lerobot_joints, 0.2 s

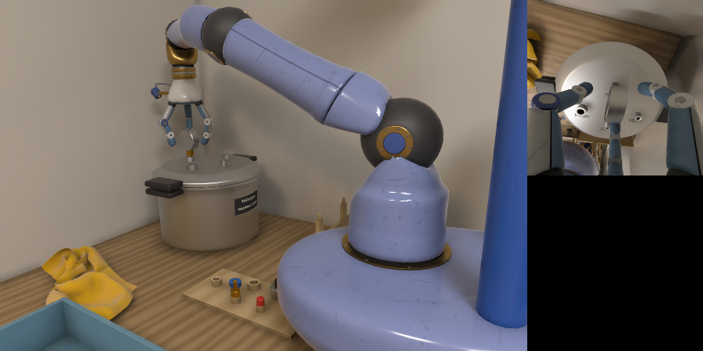R joints 7 59 -62 50 49 91 74, 582 -299 249, 0 0 -100, -56 -83 0, 73, tips 0 -44 147, 39 23 146, -39 22 147. Torso joints 595. Base. Camera 45 616 413, 33 -91 -25, -94 -34 -3
{"j1.pos": 7.1, "j2.pos": 59.4, "j3.pos": -62.1, "j4.pos": 50.2, "j5.pos": 49.5, "j6.pos": 90.7, "j7.pos": 73.9, "grip.pos": 52, "thumb_x.pos": 0.0, "thumb_y.pos": -44.5, "thumb_z.pos": 146.6, "index_x.pos": 38.8, "index_y.pos": 22.7, "index_z.pos": 146.4, "middle_x.pos": -38.6, "middle_y.pos": 22.2, "middle_z.pos": 146.6, "t1.pos": 594.9, "forward.pos": 0.0, "left.pos": 0.0, "turn_left.pos": 0.0}

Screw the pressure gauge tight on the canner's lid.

{"j1.pos": 8.3, "j2.pos": 57.6, "j3.pos": -57.1, "j4.pos": 50.4, "j5.pos": 45.2, "j6.pos": 89.1, "j7.pos": 46.2, "grip.pos": 52, "thumb_x.pos": 0.0, "thumb_y.pos": -44.6, "thumb_z.pos": 146.7, "index_x.pos": 38.9, "index_y.pos": 22.8, "index_z.pos": 146.4, "middle_x.pos": -38.6, "middle_y.pos": 22.4, "middle_z.pos": 146.8, "t1.pos": 594.9, "forward.pos": 0.0, "left.pos": -0.1, "turn_left.pos": 0.0}
